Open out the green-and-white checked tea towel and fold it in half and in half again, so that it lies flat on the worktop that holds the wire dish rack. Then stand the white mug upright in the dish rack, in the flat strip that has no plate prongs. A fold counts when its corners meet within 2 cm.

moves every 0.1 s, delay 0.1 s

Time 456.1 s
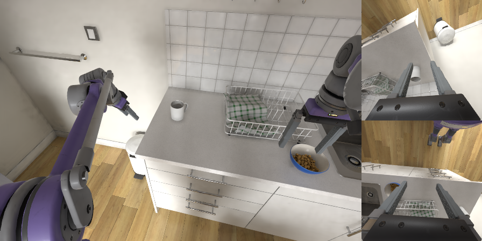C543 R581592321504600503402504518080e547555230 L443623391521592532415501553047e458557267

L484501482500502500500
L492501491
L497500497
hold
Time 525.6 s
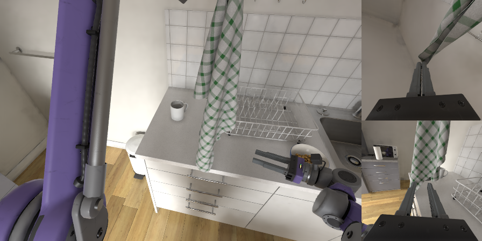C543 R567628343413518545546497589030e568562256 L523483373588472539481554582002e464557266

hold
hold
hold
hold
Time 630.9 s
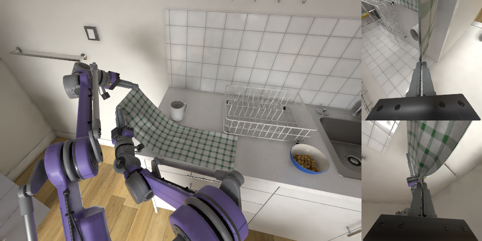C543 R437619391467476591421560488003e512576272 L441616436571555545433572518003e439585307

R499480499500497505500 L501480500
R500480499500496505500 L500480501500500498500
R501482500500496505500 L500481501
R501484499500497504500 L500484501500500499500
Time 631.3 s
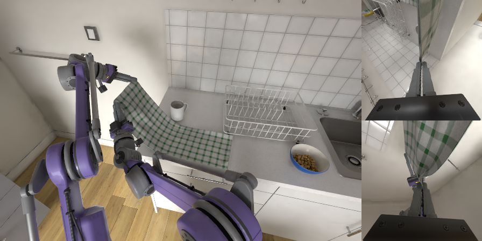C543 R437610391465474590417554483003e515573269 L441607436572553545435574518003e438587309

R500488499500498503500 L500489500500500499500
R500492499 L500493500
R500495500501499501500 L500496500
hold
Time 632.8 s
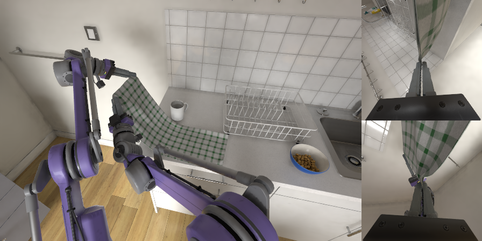C543 R437604390463477590416551479003e519569266 L441602435576548544441579516003e437590310

R502492500494499499500 L502492500498500491500
R502491500493499499500 L503491500498500490500
R503490500493500499500 L504491500498500490500
R503490499493500498500 L504490500498500490500
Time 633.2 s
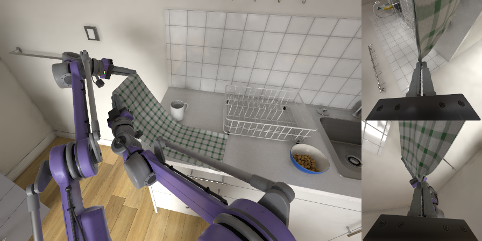C543 R438600390463487592418550474003e522566262 L442599435582538542453587514003e435593312

R503490498494500498500 L503489500498500490500
R503489499494500499500 L503489499498500490500
R503489499493500499500 L504489499498500490500
R503489499493500499500 L504488499498500490500
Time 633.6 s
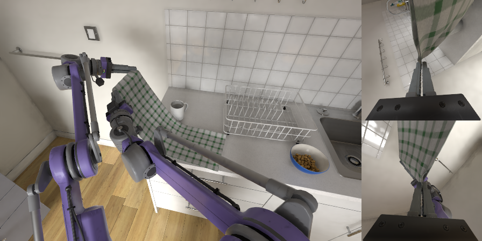C543 R439596390463497593419549469003e526563258 L444595435587527542466593511003e434594312

R504488498493500499500 L504487499498500490500
R504487499493501499500 L504487499498500492500
R505487499493502499500 L504488499498500493500
R506487499494503500500 L505487500499500494500
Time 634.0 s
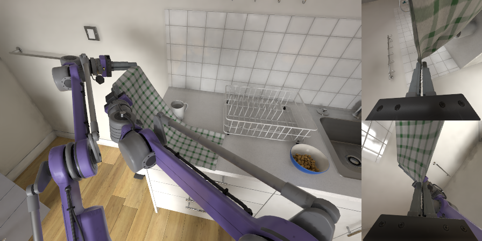C543 R441590389464507593419547465003e528561255 L446590435590517541478597508003e434594312

R508486499494504500500 L507486500499500495500
R508484499493505500500 L508485499499500495500
R509483498493505500500 L509484499499500495500
R509483498493504501500 L509482499499500495500
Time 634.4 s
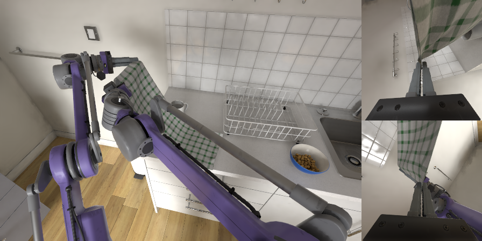C543 R444584388470517594417544465003e530560253 L449584434591510541486599507003e435593312

R509484498493504501500 L508482498499500496500
R508484498494504500500 L508483498499500496500
R507486498495503500500 L508485498500500496500
R506489499496503500500 L506489498500500497500
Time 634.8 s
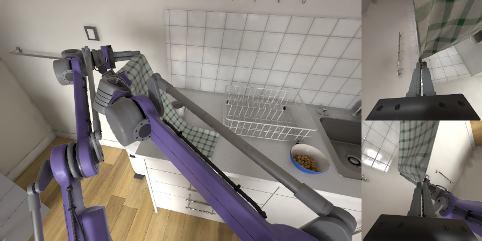C543 R448577387475526593415541466003e530560253 L453577434591505540492600505003e436592312

R504492499497502500500 L504492499499500498500
R502496499 L503496500
L501499500500500499500
hold
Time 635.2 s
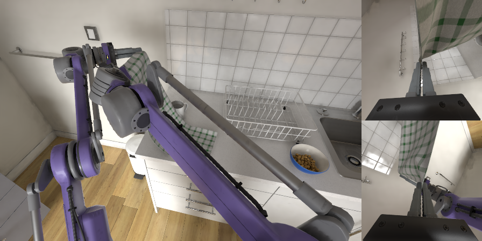C543 R450574387477529593414540466003e530560253 L455574433591504540494600504003e437591311

hold
hold
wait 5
L499498500500500499500
L499496500499500497500
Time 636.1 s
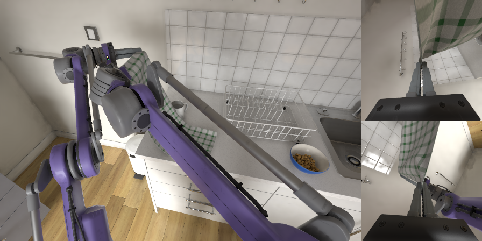C543 R449574387477529593415540466003e530560253 L454575433591503540495600505003e437590311

L498494500499500495500
L497492501499500494500
L496490501499500494500
L496490501499500494500
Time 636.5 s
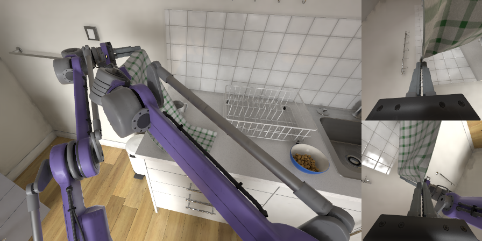C543 R449574387477529593415540466003e530560253 L454572433591498540501600503003e437591311

L497493501499500495500
L499496500499500496500
hold
L500499500
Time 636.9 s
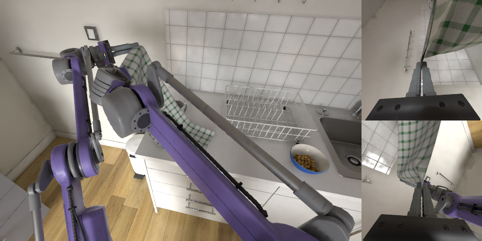C543 R450574387477529593415540467003e530560253 L453570433591492540508600502003e436592312

hold
hold
hold
hold
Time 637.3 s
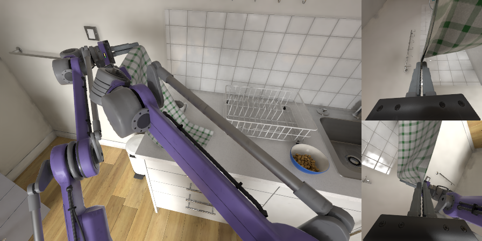C543 R449574387477529593415540467003e530560253 L453569433591492540508600502003e436592312

hold
hold
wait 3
R503495499500501502500 L503500500
R508490497502503504500 L506500498
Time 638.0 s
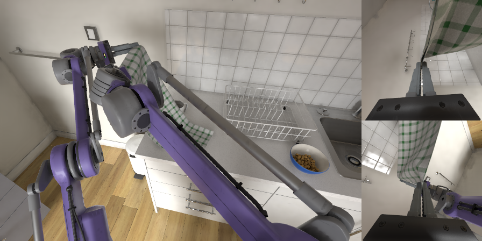C543 R449574387477529593415540467003e530560253 L453569433591492540508600502003e436592312

R513485495503505505500 L511499496
R517481494504506506500 L515498495
R521477494505507507500 L519497495
R525475495506508507500 L521496494
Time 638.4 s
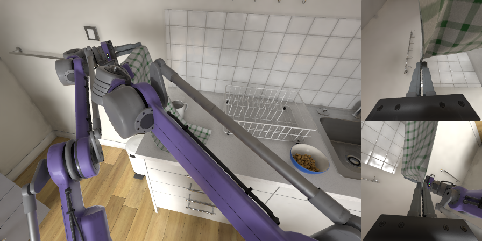C543 R454568385481524595410535473003e532559250 L457569432591491540508600502003e439586308

R528474495506508505500 L524490494499500498500
R529473494506508504500 L527483494499500497500
R531473493507508504500 L529478493499500497500
R531473492507508504500 L531474492499500497500
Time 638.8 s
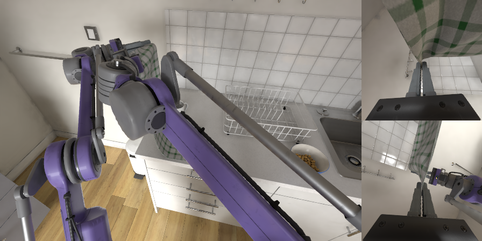C543 R465557383490515598405529486003e537557245 L467565429591490540511599501003e444580304

R532474493507507504500 L531473491499500496500
R532475494506507504500 L532475492499500496500
R533476494505507504500 L532476492500500496500
R533477493505507503500 L533476492500500496500
